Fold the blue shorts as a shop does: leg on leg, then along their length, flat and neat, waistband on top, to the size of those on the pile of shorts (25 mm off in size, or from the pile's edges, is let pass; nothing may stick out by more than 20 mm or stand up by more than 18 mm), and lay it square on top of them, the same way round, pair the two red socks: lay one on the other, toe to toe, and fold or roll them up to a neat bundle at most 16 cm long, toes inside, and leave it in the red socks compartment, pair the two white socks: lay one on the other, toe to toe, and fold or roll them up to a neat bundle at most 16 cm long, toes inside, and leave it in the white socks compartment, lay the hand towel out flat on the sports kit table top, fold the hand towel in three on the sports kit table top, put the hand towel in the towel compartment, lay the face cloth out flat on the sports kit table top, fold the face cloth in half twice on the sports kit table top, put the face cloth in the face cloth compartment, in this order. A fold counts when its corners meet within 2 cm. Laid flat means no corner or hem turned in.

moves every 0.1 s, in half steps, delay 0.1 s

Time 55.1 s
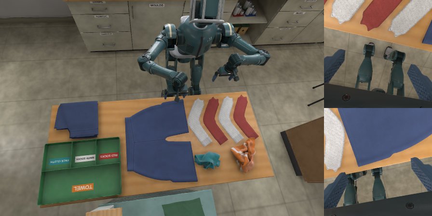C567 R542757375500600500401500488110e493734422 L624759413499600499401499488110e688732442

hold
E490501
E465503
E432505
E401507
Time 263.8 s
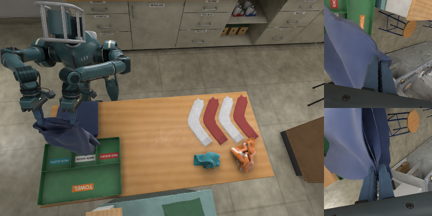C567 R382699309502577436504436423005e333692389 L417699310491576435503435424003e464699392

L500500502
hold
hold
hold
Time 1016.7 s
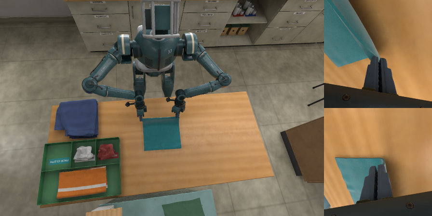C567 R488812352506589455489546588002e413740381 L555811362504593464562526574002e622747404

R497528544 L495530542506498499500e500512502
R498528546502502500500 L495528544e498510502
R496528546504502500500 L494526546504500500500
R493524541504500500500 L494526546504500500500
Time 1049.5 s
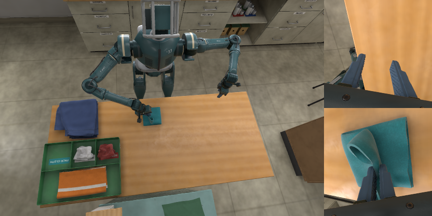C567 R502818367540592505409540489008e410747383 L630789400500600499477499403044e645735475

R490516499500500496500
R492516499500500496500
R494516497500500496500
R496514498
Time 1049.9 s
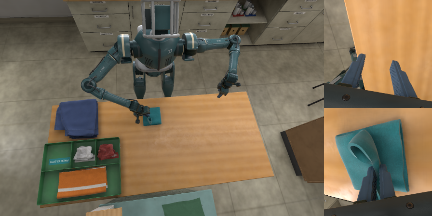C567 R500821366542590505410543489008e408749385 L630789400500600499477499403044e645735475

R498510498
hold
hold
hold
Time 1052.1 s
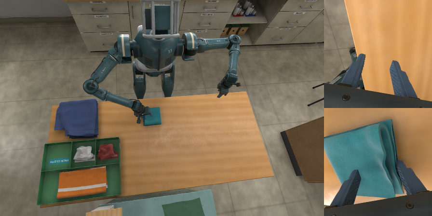C567 R498824367529596504405529488064e413747381 L630789400500600499477499403044e645735475

R500504498496500530500
R500504500496500530500
R502502500497500524500
R502502500498500516500
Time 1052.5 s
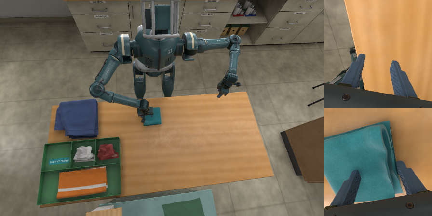C567 R498825367507600502401508488064e424745375 L630789400500600499477499403044e645735475

R500502500499500508500
hold
hold
R500488500498500496490
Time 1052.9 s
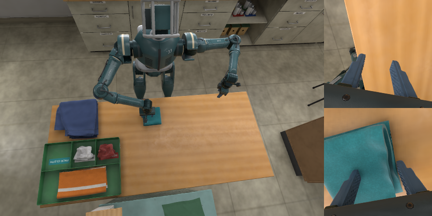C567 R498825367500600501401500488064e428744373 L630789400500600499477499403044e645735475

R500474502499500490490
R498464502502500486492
R492462501502500484500
R483464504502500482500
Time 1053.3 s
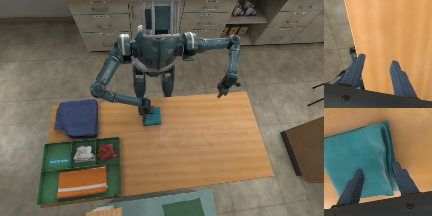C567 R498821367506600501401506488050e424743375 L630789400500600499477499403044e645735475

R472468511502500480500
R462472515502500480500
R454474515502500480500
R460484513502500484500
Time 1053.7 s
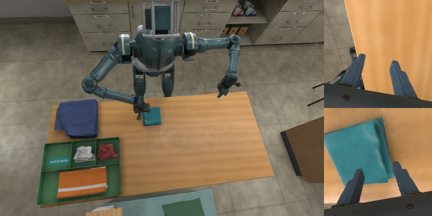C567 R492814369519598502403520488050e411740382 L630789400500600499477499403044e645735475

R472492513501500490500
R485498508
hold
hold
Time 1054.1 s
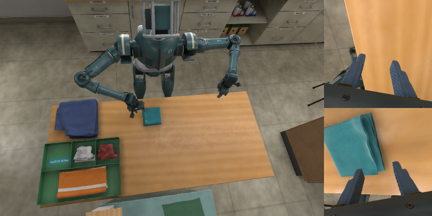C567 R486811371528596503405528489050e401740390 L630789400500600499477499403044e645735475

hold
R502500498502508500540
R502500496504516502540
R506502497505524505540
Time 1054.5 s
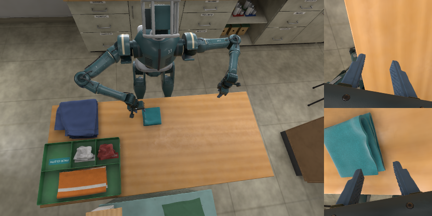C567 R486811371527596503404528492057e401740390 L630789400500600499478499403044e645735475

R508502497507530507540
R506502497507534507540
R507502495505534507500e516496486
R507502495505532507500
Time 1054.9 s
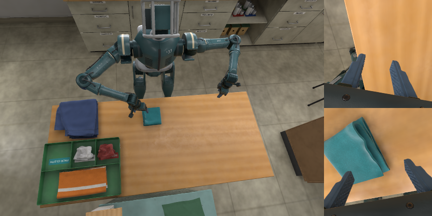C567 R488812370523597502404523515093e404740388 L630789400500600499477499403044e645735475

R507500495507532507500
R509500495507532507500
R508504497507534507500
R508504497507534507500
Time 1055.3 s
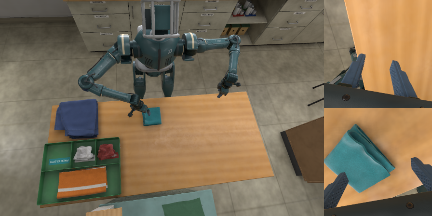C567 R490812369519598501409517539110e407740384 L630789400500600499477499403044e645735475

R509502495505532507500
R510502497505532507500
R508504497505532505500
R508504497503534504500
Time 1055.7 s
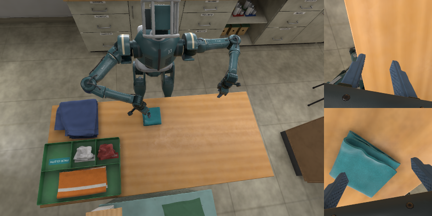C567 R492813368514599502421510560110e411741382 L630789400500600499477499403044e645735475

R508504497501534506500
R510504497501532506500
R513506495501532506500e522498487
R511506495501534506500
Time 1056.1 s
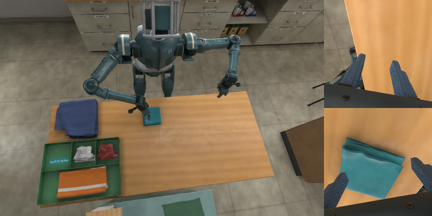C567 R493813367511599501436507576110e415742380 L630789400500600499477499403044e645735475

R511504495501534506500
R510506497501534506500
R508510497501534506500
R506512497501532506500
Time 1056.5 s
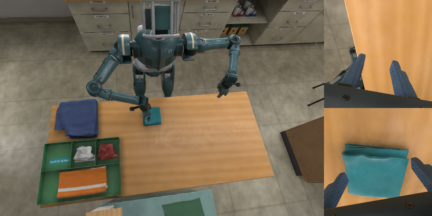C567 R496815366506600500459503591110e419742377 L630789400500600499477499403044e645735475

R506512499501532506500
R506512499501532506500
R504514500502530504500
R502520500502518502500
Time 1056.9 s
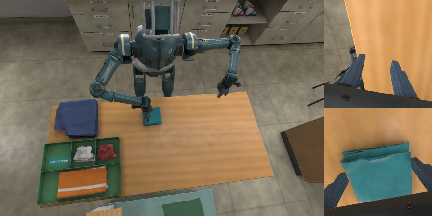C567 R497818365501600500482500598110e423744375 L630789400500600499477499403044e645735475

R498526500
R494528499
R492522499
R492518499
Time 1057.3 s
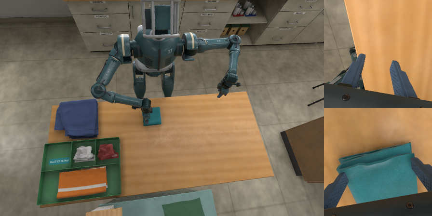C567 R497823365501600501487500599110e424747375 L630789400500600499477499403044e645735475

R496514498
hold
R500502500
hold
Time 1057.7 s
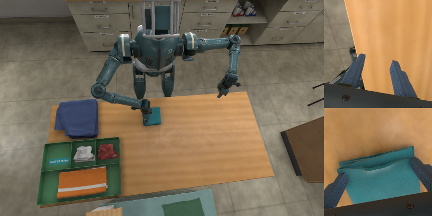C567 R496825365501600500487500599110e424748376 L630789400500600499477499403044e645735475

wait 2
R498504500
R496508500
R496512500
R496512500
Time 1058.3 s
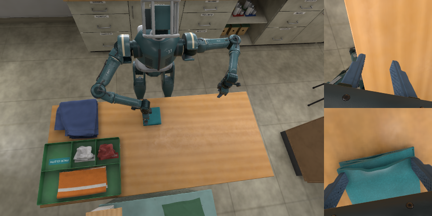C567 R496826365501600500487500599110e423749376 L630789400500600499477499403044e645735475

R498514500
R498512500
R498510500
R498510500
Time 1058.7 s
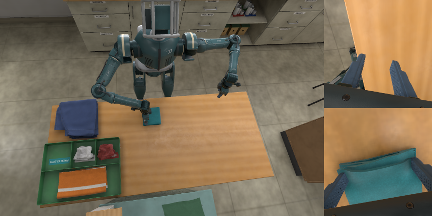C567 R495828365501600500487500599110e424750376 L630789400500600499477499403044e645735475

hold
R498510502
R498512502
hold
hold
hold
hold
R498512500
hold
hold
R498514502
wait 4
R498512500
hold
hold
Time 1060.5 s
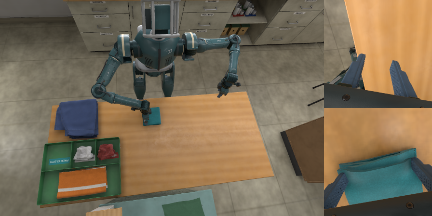C567 R495828365501600500487500599110e424750376 L630789400500600499477499403044e645735475

R498514502
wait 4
R498494500500502500490
R496484502500500502490
R496470502500496502490
R498456502500490500490
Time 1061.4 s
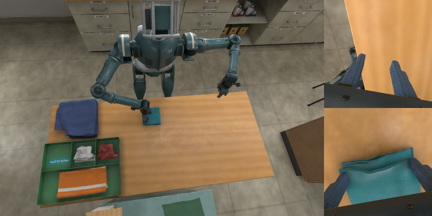C567 R495826365501600500487500599101e423749376 L630789400500600499477499403044e645735475

R500446502500484500500
R499450506500480500500
R499458508500482500500
R499472506500488502500
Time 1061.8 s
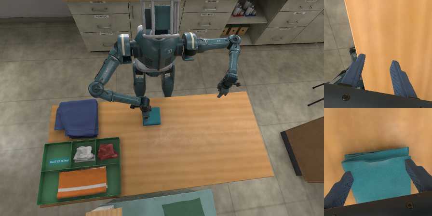C567 R495816366500600500477500597091e421744376 L630789400500600499477499403044e645735475

R500484504
hold
R500500500
hold
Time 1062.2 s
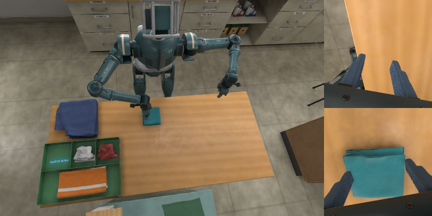C567 R494812367500600500472500596091e421742376 L630789400500600499477499403044e645735475

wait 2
R509504491504502500460
R518508482510506501500
R525512475514508502500
R529512473514510502500
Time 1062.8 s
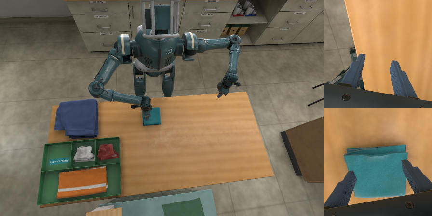C567 R496813365499600503473497596075e424742375 L630789400500600499477499403044e645735475

R534512472516512502500
R535512474516510504500
R536514472516510504500
R534512472514510502500
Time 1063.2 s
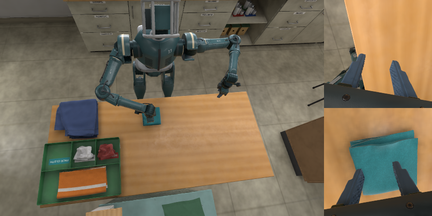C567 R503816359498599515481485597051e433745372 L630789400500600499477499403044e645735475

R525508477512510501500
R518504482508506501500
hold
hold
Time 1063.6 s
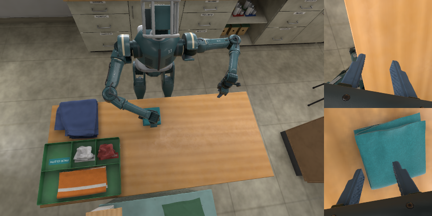C567 R509818354498597524488476596051e442748370 L630789400500600499477499403044e645735475

hold
hold
hold
hold
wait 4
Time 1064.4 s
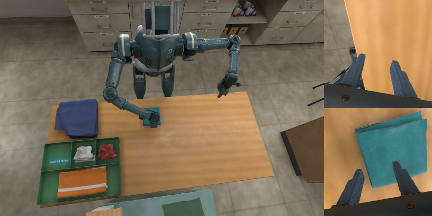C567 R509818354498597524488476596051e442748370 L630789400500600499477499403044e645735475

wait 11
R500508496
R499518494500502500500
R497526494
R497530496
R498534498500500502500
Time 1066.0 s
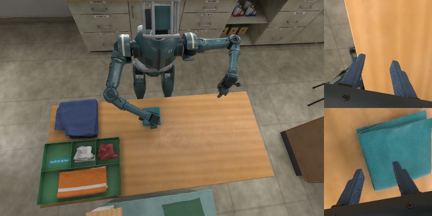C567 R509821353498597524488476596051e443749370 L630789400500600499477499403044e645735475

R498534498
R498526500
R500516502
R500508502
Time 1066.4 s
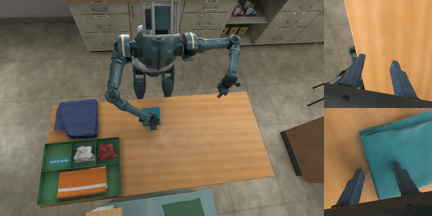C567 R508827352497597524489476596051e445753371 L630789400500600499477499403044e645735475

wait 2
R500502500
hold
R500504500
R500506500
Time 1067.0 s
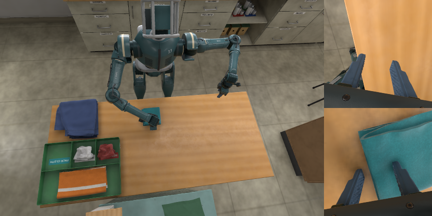C567 R508828352497597524489476596051e445753371 L630789400500600499477499403044e645735475

hold
hold
R500506500
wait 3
R500506504500500500460
R499506508500500500460
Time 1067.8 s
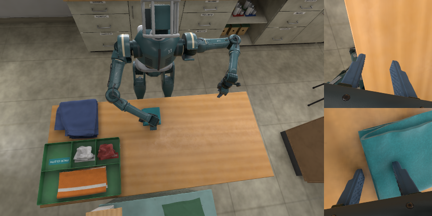C567 R508829352497597524489476596050e445753371 L630789400500600499477499403044e645735475

R498504514502500500460
R498502514500500500461
R498504514
R497504512
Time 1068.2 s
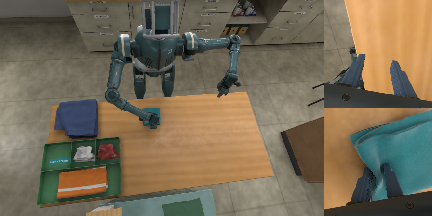C567 R508829355497597524489476596017e444753371 L630789400500600499477499403044e645735475

R497504510
hold
hold
hold
R498506502
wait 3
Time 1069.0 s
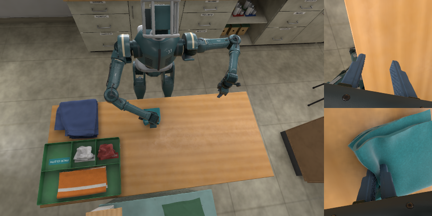C567 R508828356497597524489476596009e442753371 L630789400500600499477499403044e645735475

R500496502502500500500
R500492504504500500500
R497488506506500501500
R497482506508498501500
R497476506508498501500
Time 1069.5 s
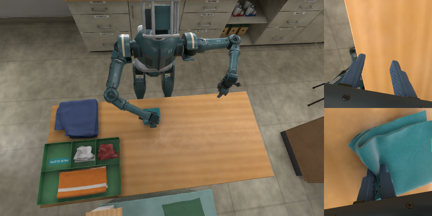C567 R508826357497597526489474596008e442752371 L630789400500600499477499403044e645735475

R497474506508500501500
R499472506508500501500
R500472504508500501500
R500480504506500501500
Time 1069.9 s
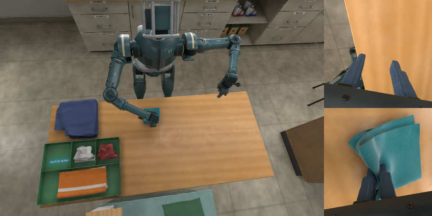C567 R507821358497595531489469594008e442751371 L630789400500600499477499403044e645735475

R500488504506500501500
R500494502
hold
hold
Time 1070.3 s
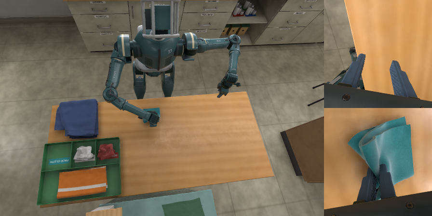C567 R507818359496594534489466593008e442750371 L630789400500600499477499403044e645735475

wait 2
R499486506
R501472512
R502462516
R500456518
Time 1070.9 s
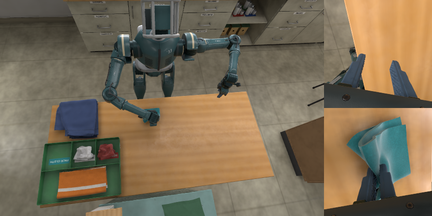C567 R507815360496594534489466593008e441748370 L630789400500600499477499403044e645735475

R500450514500500500500
R499448510500498500500
R497448506498492500500
R496448503496486500500
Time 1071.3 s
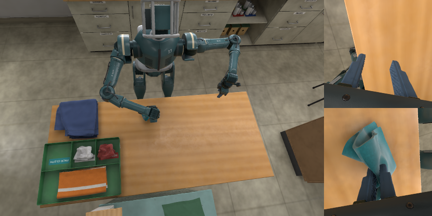C567 R507805363496594533488467594008e439743370 L630789400500600499477499403044e645735475

R492448499494482499500
R488448497494480499500
R484452498494478499500
R484456498496474498500
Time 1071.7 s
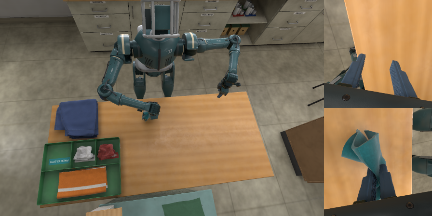C567 R506795363494595529479470593008e437737370 L630789400500600499477499403044e645735475

R485460494496470498500
R485464490498468500500
R483468488498468500500
R482472486498468498500
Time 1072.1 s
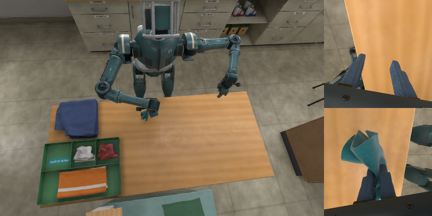C567 R502785362489597524459474587008e436733370 L630789400500600499477499403044e645735475

R482478486498470498500e492480503
R484484486498474500500e494474503
R488488486498478500500e496472503
R491492489498484500500e500478502
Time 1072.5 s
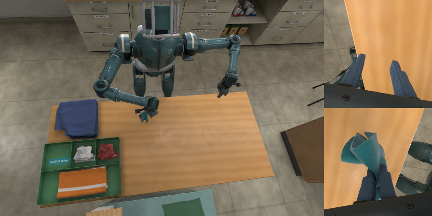C567 R499780359485597520441475577008e434728371 L630789400500600499477499403044e645735475

R497496492498490498500
hold
R500500500500498500500
hold
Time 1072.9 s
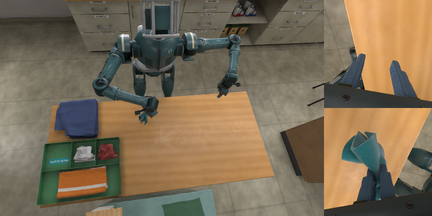C567 R498779358485597518435477572008e434726371 L630789400500600499477499403044e645735475

hold
hold
hold
hold
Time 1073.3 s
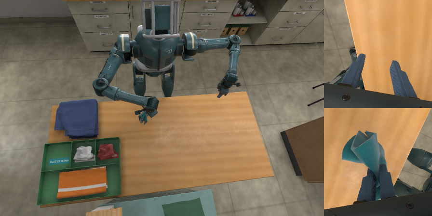C567 R498779358484597517435476572008e434725371 L630789400500600499477499403044e645735475

hold
hold
hold
hold
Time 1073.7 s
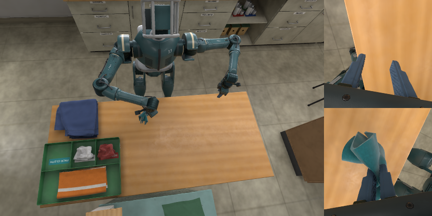C567 R498779358484597517435476572008e434725371 L630789400500600499477499403044e645735475

hold
hold
hold
hold
